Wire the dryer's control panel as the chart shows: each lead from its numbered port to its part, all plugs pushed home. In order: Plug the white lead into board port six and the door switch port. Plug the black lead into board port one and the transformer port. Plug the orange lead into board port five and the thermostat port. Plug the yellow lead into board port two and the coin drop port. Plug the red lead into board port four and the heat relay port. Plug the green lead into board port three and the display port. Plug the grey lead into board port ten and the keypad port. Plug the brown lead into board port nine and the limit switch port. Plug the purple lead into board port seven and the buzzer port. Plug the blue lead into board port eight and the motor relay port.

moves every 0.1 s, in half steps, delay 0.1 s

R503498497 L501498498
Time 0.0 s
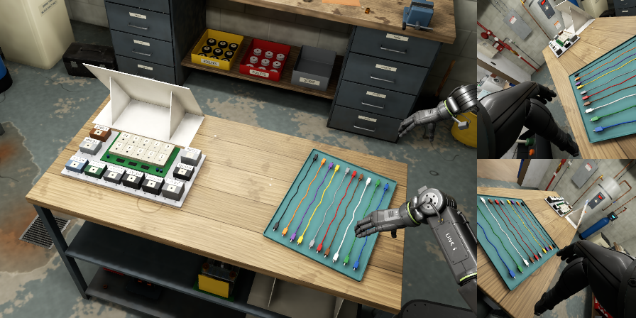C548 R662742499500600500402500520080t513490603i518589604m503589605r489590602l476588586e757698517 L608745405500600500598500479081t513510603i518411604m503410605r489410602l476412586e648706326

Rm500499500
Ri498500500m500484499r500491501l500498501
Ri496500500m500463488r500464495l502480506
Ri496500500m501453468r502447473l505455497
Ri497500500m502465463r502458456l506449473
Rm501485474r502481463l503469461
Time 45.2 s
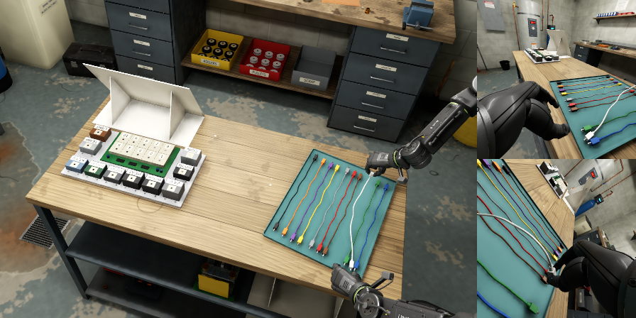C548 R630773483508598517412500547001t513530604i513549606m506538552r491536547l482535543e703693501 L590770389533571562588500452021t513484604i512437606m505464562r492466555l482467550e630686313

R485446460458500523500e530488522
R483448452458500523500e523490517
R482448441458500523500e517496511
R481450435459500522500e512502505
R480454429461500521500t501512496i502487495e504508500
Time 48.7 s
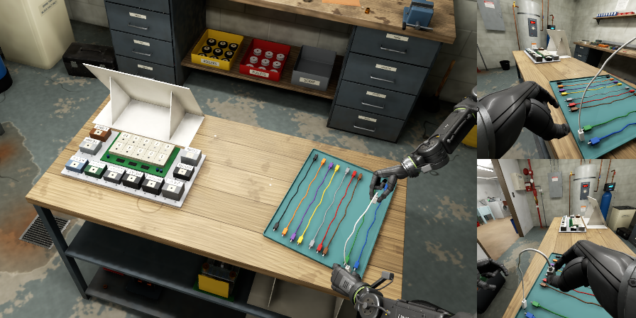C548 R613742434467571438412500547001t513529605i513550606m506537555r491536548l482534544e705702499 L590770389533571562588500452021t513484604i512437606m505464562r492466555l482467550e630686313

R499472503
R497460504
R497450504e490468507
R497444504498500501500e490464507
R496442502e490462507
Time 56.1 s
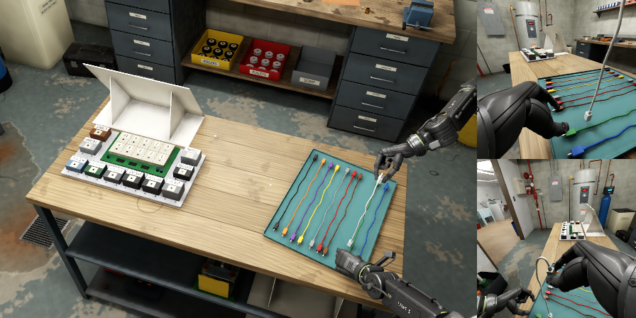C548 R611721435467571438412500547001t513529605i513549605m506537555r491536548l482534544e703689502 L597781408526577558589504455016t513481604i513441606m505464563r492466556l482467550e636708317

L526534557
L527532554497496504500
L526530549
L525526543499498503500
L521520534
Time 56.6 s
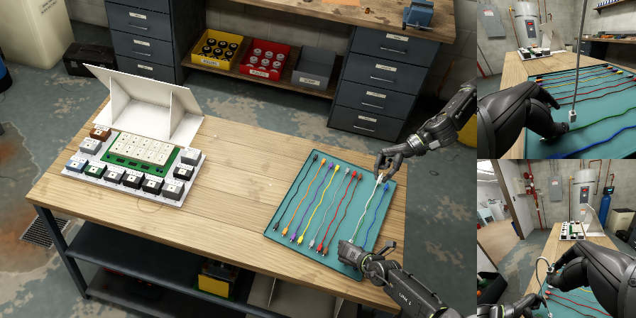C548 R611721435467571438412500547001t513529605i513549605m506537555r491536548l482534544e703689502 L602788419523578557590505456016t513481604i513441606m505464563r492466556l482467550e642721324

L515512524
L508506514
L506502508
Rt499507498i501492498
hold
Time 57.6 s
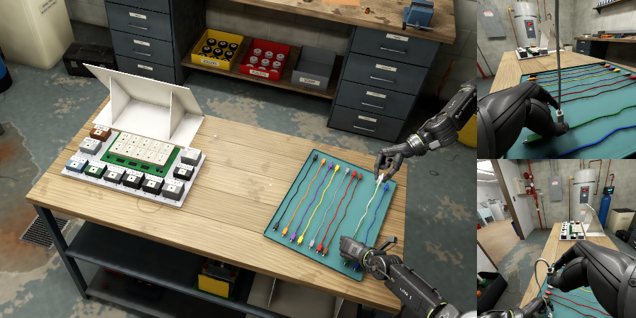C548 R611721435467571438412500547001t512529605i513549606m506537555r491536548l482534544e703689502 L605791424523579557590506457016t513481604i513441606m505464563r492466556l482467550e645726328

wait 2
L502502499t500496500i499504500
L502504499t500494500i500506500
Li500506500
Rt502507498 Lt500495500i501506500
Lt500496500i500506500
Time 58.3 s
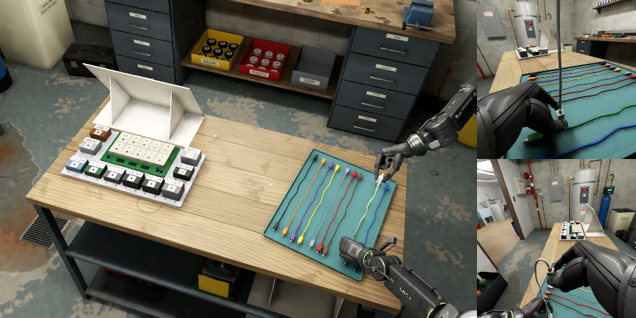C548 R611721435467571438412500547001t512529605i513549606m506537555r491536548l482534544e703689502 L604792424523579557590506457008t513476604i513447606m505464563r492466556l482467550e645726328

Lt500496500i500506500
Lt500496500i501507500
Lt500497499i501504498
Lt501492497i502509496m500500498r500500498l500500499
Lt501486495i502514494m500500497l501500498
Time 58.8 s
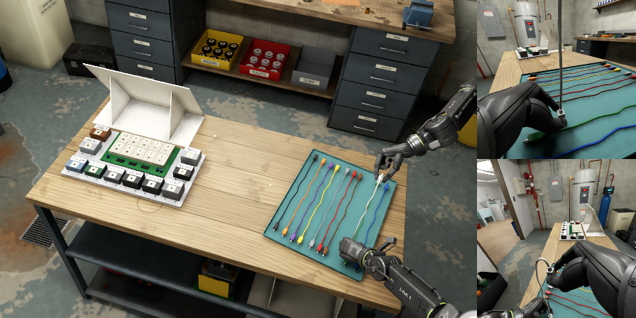C548 R611721435467571438412500547001t512529605i513549606m506537555r491536548l482534544e703689502 L604792424523579557590506457003t513473605i514452606m505464563r492466556l482467550e645726328

Lt501484494i502514494r500500497
Li502514494m500500497l501500498
Lt502485495r500500498l501500498
Lm500500497r500500498
Lr500500498l500500498
hold
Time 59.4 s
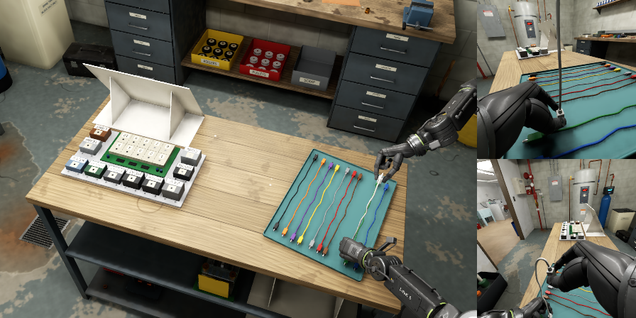C548 R611721435467571438412500547001t512529605i513549606m506537555r491536548l482534544e703689502 L604792424523579557590506457001t512472604i513453605m505463557r492466552l483467547e645726328

Lm500500497r500500498l500500498
hold
Lr500500498l500499498
Lm500499498r500499498
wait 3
Lt503485495r499499499l500499499
hold
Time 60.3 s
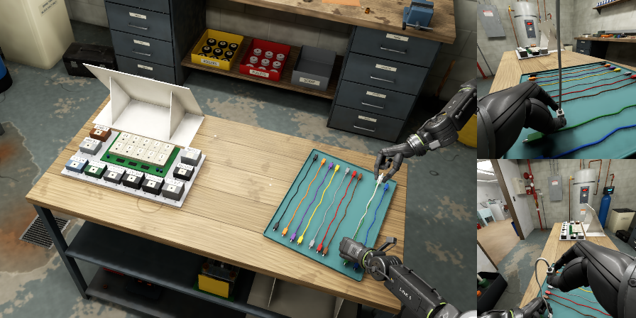C548 R611721435467571438412500547001t512529605i513549606m506537555r491536548l482534544e703689502 L604792424523579557590506457002t512472604i513453605m505462553r492466548l482466543e645726328

R504500500
R505502504 L503494501
R506506508 L500488504
R510514515 L498478508
R517524523 L496466514497502499500
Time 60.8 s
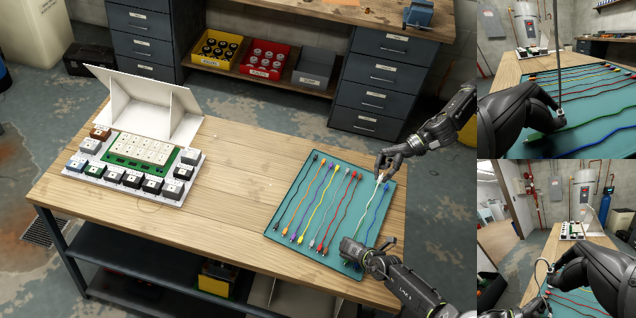C548 R611721435467571438412500547001t513529605i513549606m506537555r491536548l482534544e703689502 L604791424523579557590506457002t513472604i513453605m505462553r491465547l482465543e645726328

R522536536 L492450520
R527546547 L491434525497502499500
R531552554 L488424529496502497500
R532554556501500502500e546516523 L487418532495502498500
R533556557 L487418532e460456515
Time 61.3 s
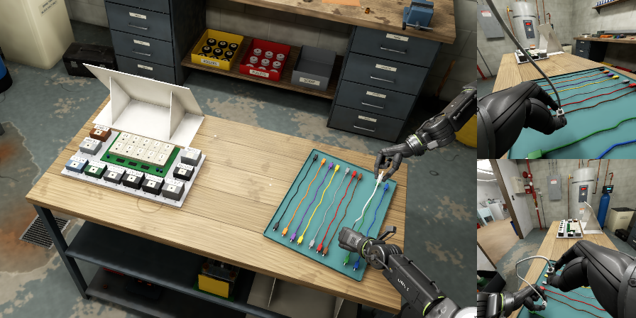C548 R615729442467571438412500547001t513529605i513549606m506537555r491536548l482534544e709692505 L602782428524579556590505456002t513472604i513453605m505462553r491465547l482465543e641722328

R531556558 L487420532496504497500e462456518
R533558557 L486420530496504497500e466458521
R532558556 L486420530e468460521
R532556556 L486420530497502499500
R532554556 L487422527496502500500
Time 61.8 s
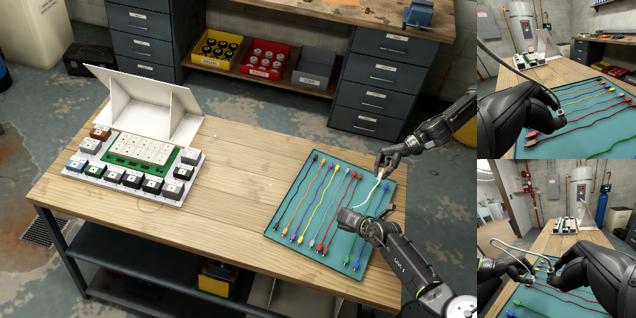C548 R620740454466570438412500547001t513529605i513549606m506537555r491536548l482534544e719695509 L599766434526581553589502454002t513472604i513453605m505462553r491465547l482465543e634714331

R529548550 L488430524
R524542541 L491442521497502499500
R519530531 L492456515497502499500
R513520520 L497468511
R508510511 L498480505
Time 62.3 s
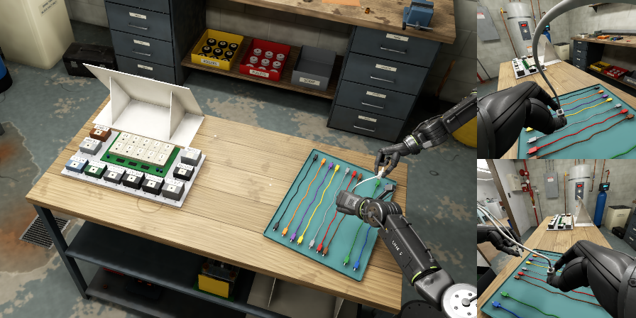C548 R625750463466570438412500547001t513529605i513549606m506537555r491536548l482534544e726698511 L596753439527582551588501453002t513472604i513453605m505462553r491465547l482465543e630708334

hold
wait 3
L502498499
hold
R502498495
hold
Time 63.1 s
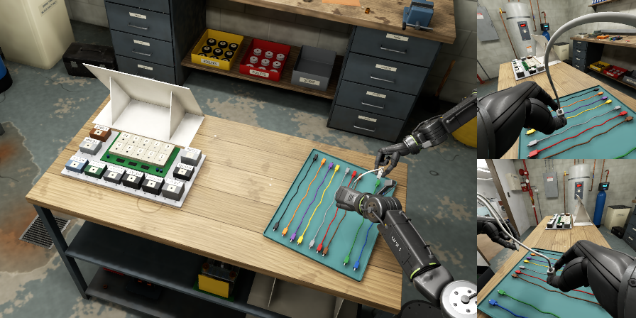C548 R626751465466571438412500547001t513529605i513549606m506537555r491536548l482534544e727698511 L596751440527582550588500453002t513472604i513453605m505462553r491465547l482465543e629707335

hold
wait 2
R502500499
hold
hold
B499504497
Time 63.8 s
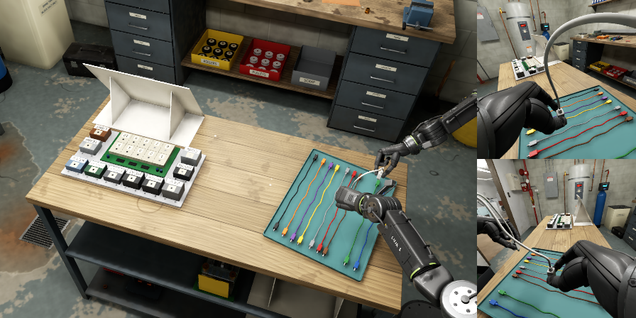C548 R626751464466571438412500547001t513529605i513549606m506537555r491536548l482534544e727698511 L596751440527582550588500453002t513472604i513453605m505462553r491465547l482465543e629707335

Lt501485495r500499500 B497512492
B495522486
B493531481
B491539476
B490547472
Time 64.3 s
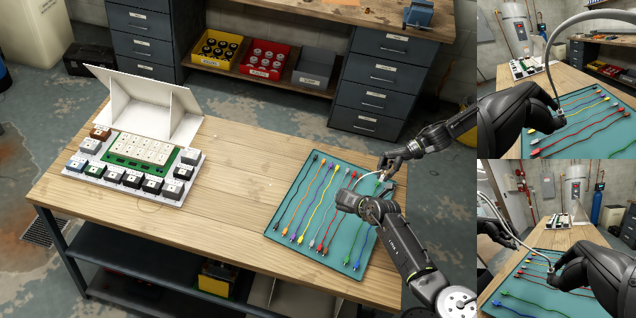C548 R627751460463570439414500552001t513529605i513549606m506537555r491536548l482534544e729698503 L596751436529582549586500449002t513472604i513453605m505462553r491464547l482465543e625707331

B489553468
B488558464
B488561461
B487564460
B487565460
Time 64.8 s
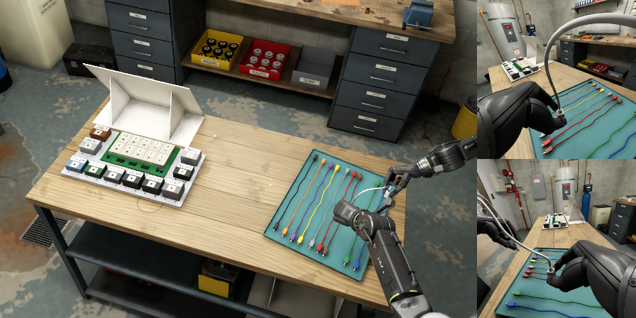C548 R628751444455571445422500563001t513529605i513549606m506537555r491536548l482534544e735698474 L594751425536582545578500438002t513472604i513453605m505462553r491464547l482465543e610707317

B487565460
B487562462
B487559464
B489554466
B490548469
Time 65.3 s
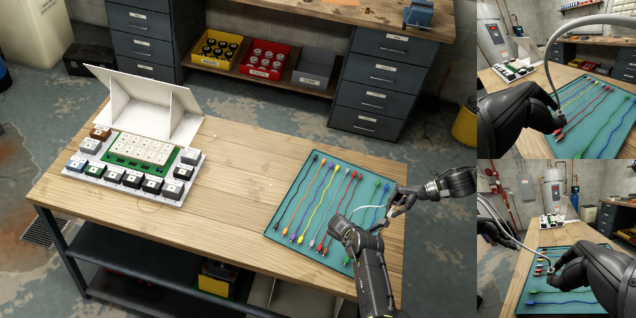C548 R626751425448571452432500573001t513529605i513549606m506537555r491536548l482534544e736698441 L589751412542582539568500427002t513472604i513453605m505462553r491464547l482465543e590707304

B491541474
B492534480
B494525485
B497515490
B499507495
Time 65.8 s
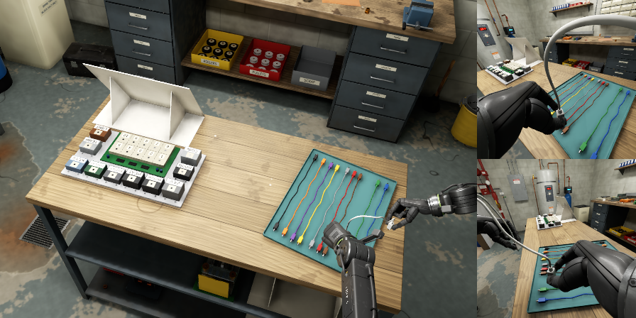C548 R624751416444571457438500579001t513529605i513549606m506537555r491536548l482534544e735698420 L586751405545582536562500422002t513472604i513453605m505462553r491464547l482465543e576707297

B500505495
B502509489
B503517481
B504526472
B506533464
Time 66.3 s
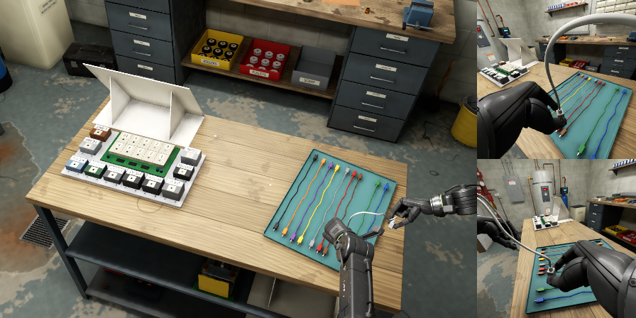C548 R625751417442570459442500581001t513529605i513549606m506537555r491536548l482534544e735698415 L587751409546582533558500419002t513472604i513453605m505462553r491464547l482465543e572707299

B507539457
B508544451
B510550444
B512555439
B512558435
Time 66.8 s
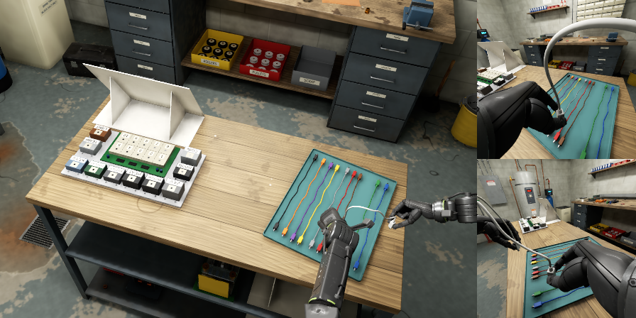C548 R626751417436570470458500591001t513529605i513549606m506537555r491536548l482534544e734698397 L587751416552582524542500409002t513472604i513453605m505462553r491464547l482465543e553707310

B513561432
B514564429
B514565427
B514566426
B514566426
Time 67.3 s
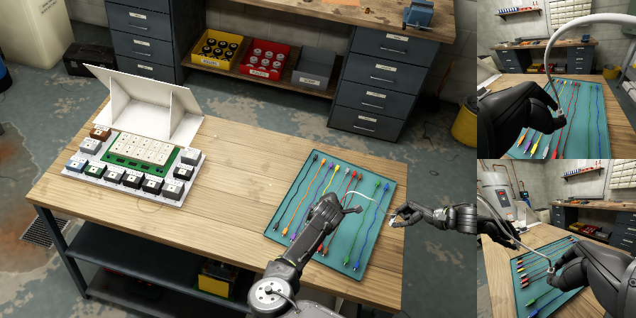C548 R626751418430571488483500599001t513529605i513549606m506537555r491536548l482534544e726698371 L588751427556582510517500401002t513472604i513453605m505462553r491464547l482465543e529707334

B514564428
B513562430
B512560433
B512556437
B511551442
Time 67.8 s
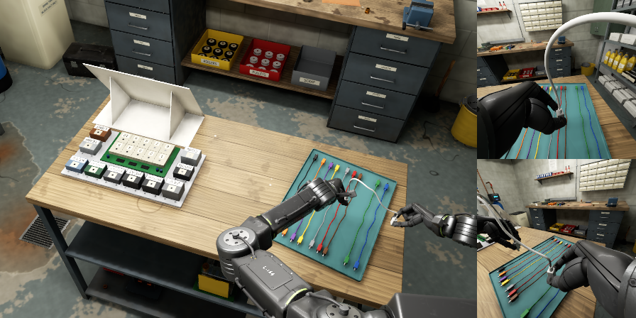C548 R628751419430571507510500599001t513529605i513549606m506537555r491536548l482534544e711698346 L593751438557582494490500400002t513472604i513453605m505462553r491464547l482465543e511707364

B509546448
B507541454
B506535461
B505528469
B504521477
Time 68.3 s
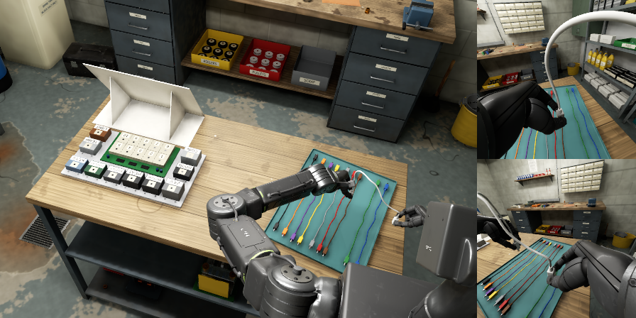C548 R629751419432571520528500596001t513529605i513549606m506537555r491536548l482534544e697698332 L598751444555582484473500404002t513472604i513453605m505462553r491464547l482465543e504707387

B502514485
B501507493
B501504498
B501506500
B501512501
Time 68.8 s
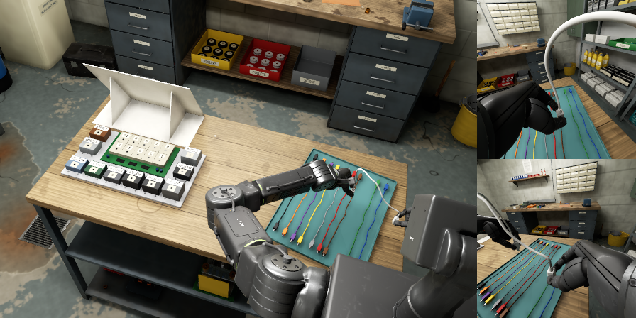C548 R629751420433571522531500595001t513529605i513549606m506537555r491536548l482534544e693698329 L599751445554582482469500405002t513472604i513453605m505462553r491464547l482465543e502707394

B502519501
B503525500
B503531500
B504536501
B505541501
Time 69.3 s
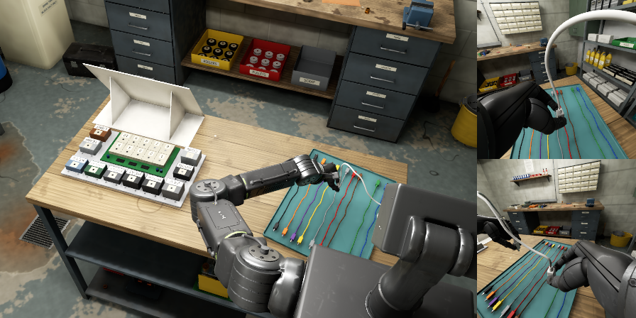C548 R617751425433571522531500595001t513529605i513549606m506537555r491536548l482534544e682698334 L587751451554582482469500405002t513472604i513453605m505462553r491464547l482465543e492707398

B505546500
B505550500
B506554501
B507557501
Li502513495 B507560501
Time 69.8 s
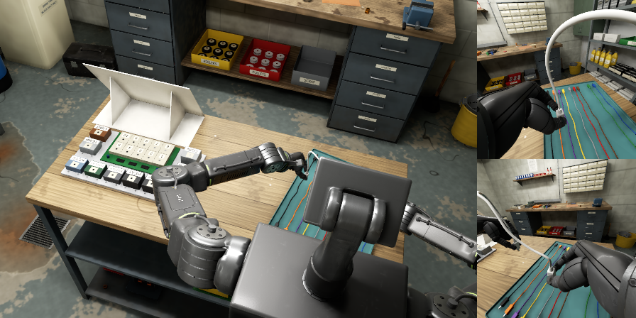C548 R592751436433570522531500595001t513529605i513549606m506537555r491536548l482534544e658698345 L562751462554582483469500405002t513472604i513453605m505462553r491464547l482465543e468707409

B507563501
B507566501
B508567500
B508568500
B508569501
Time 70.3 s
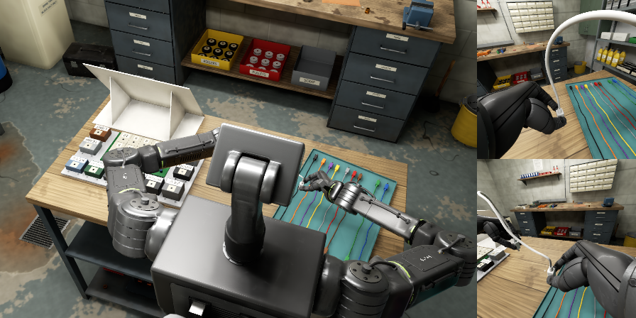C548 R559751451433571522531500595001t513529605i513549606m506537555r491536548l482534544e626698359 L529751476555582483469500405001t513471604i513452605m505462553r491464547l482465543e436707423

B508569501
B508568501
B507567501
B507565501
B507563501
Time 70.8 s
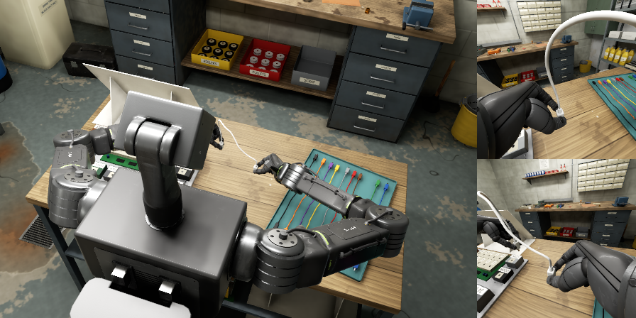C548 R524751467433571522530500595001t513529605i513549606m506537555r491536548l482534544e592698375 L494751492555582483470500405001t513471604i513452605m505462553r491464547l482465543e401707438

B507561501
B507558500
B506555500
B506551501
B505546501
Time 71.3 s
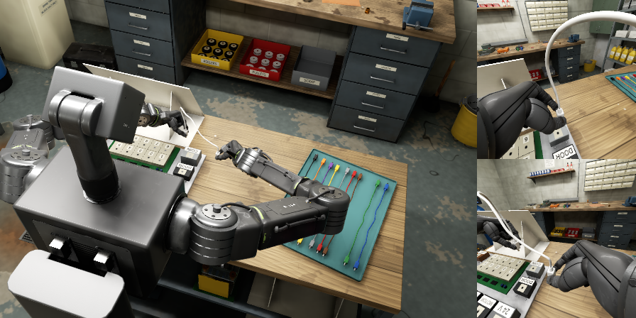C548 R494751480433571521530500595001t513529605i513549606m506537555r491536548l482534544e562698389 L464751505555582483470500405001t513471604i513452605m505462553r491464547l482465543e371707451

B505542500
B504537500
B504531500
B503526501
B502521501
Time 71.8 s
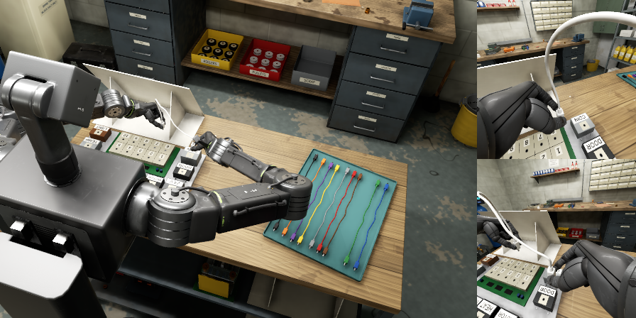C548 R475751488433571521530500595001t513529605i513549606m506537555r491536548l482534544e541698398 L445751513555582483470500405001t513471604i513452605m505462553r491464547l482465543e350707460

B501514500
B501508500
hold
hold
Rt500506498i501492497
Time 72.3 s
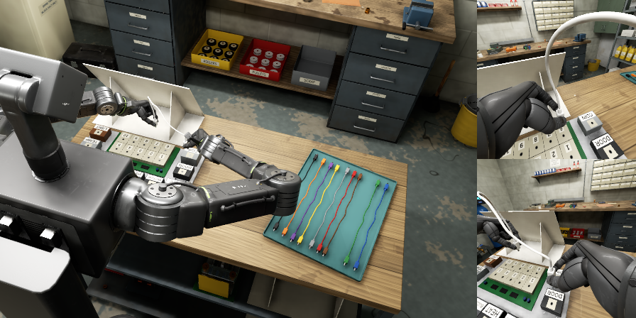C548 R470751490433571521530500595001t513529605i513549606m506537555r491536548l482534544e535698401 L440751515555582483470500405001t513471604i513452605m505462553r491464547l482465543e344707463

hold
hold
hold
hold
hold
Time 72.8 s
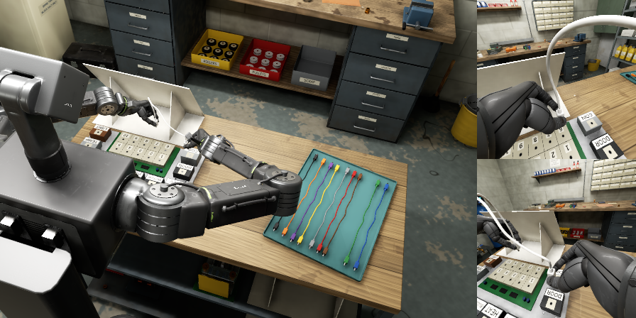C548 R470751490432571521530500595002t512528605i513548605m506537555r491536548l482534544e535698401 L440751515555582483470500404001t513471604i513452605m505462553r491464547l482465543e344707463

hold
hold
Rt501508498i501494498
hold
hold
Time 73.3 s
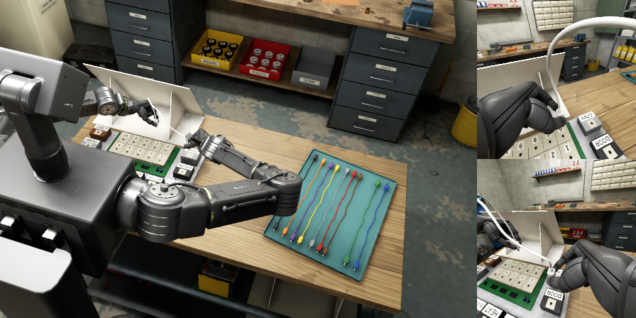C548 R470751490432571521530500595002t512528605i513548605m506537555r491536548l482534544e535698401 L440751515555582483470500404001t513471604i513452605m505462553r491464547l482465543e344707463

R497504499 L499504498
R497508499499500498500 L502510499500498500500
R494520500497500497500 L504520501500496500500
R490530503 L506530505499492498500
R487544506494500495500 L507546508501490497500
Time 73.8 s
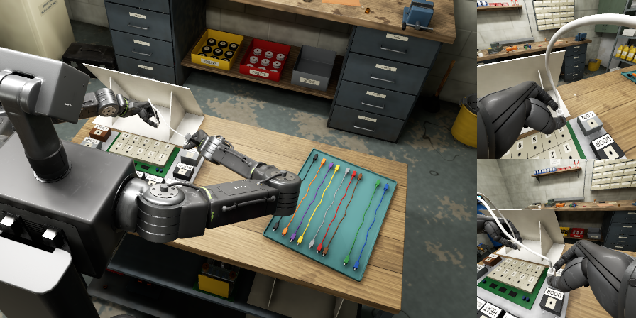C548 R470753491433571521530500596002t512529605i513548605m506537555r491536548l482534544e534699401 L441753516555582484472500404001t513471604i513452605m505462553r491464547l482465543e345708463

R483554507494500494500 L510558512501486497500
R481560508491500492500 L510566514501484497500
R480564508491500492500 L510570514499484498500
R481566508493500492500t502507498 L510572512499484498500
R483568507493500492500t502509497i501492497m500500499 L511570509501486497500
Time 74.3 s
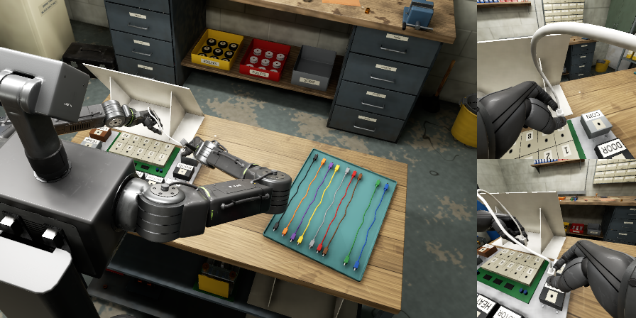C548 R467764493436575517529504595002t512529605i513548605m506537555r491536548l482534544e530704405 L443765519558581489480500402001t513471604i513452605m505462553r491464547l482465543e350715460

R487570504t502511497i502490497r500500499l500501499 L510572505501488497500
R490568503496500495500t502512496i502489496m500501498e468530518 L509570501
R496560499t501510497i501490496e473528513 L504564501
R497550499t502511497i502489496l500500499e476524510 L502556499
R499538498t502510497i502490496r500501499e481520506 L499540498500498500500
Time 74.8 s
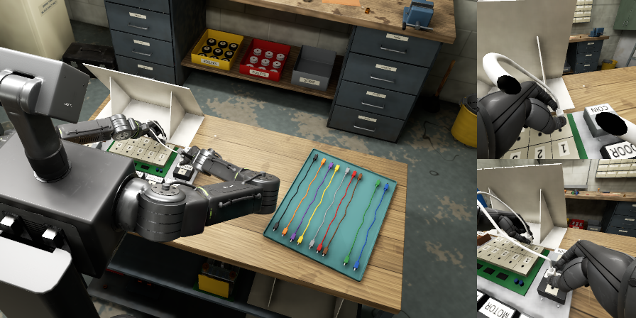C548 R465778494438578514529506595001t513529604i513548605m506538553r492536548l482535543e524710409 L445779520559580492486501401001t513471604i513452605m505462553r491464547l482465543e357722457

R499528498t501507498i501493498e487514504 L497526499
Rm500499501r500500501l500500501 L497514499
hold
hold
hold
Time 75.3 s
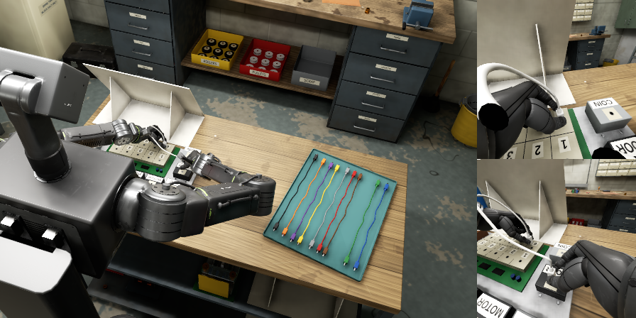C548 R465782494439578514529505595001t513529605i513549605m506537554r492536548l481535544e521713409 L445784521559580492487500401001t513471604i513452605m505462553r491464547l482465543e360724456

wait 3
L499498496
L499502496
L496504495
L497506497
L497506497
